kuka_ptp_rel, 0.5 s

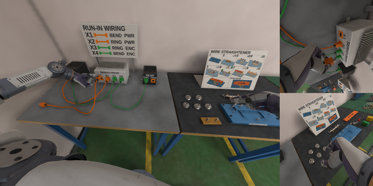R joints 40 81 -27 129 64 -68 109, 514 -307 221, 36 60 -71, 70 -68 -21, 23, tips 15 20 124, 15 73 125, 6 43 74, -10 40 66, -22 39 60. L joints 50 89 -59 90 127 -50 112, 550 470 143, 67 -73 -14, -1 -19 98, 8, tips 16 -31 124, 16 -63 125, 7 -45 63, -10 -43 56, -22 -42 51. Torso joints 689. Base. Head 17 46. Camera 127 24 541, 67 21 -72, 29 -96 0

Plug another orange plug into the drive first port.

R: GRIP(22.7)
L: PTP_REL {A1 -3.89, A2 -6.60, A3 -1.62, A4 -13.44, A5 8.06, A6 -1.54, A7 -5.42}
L: GRIP(0.0)
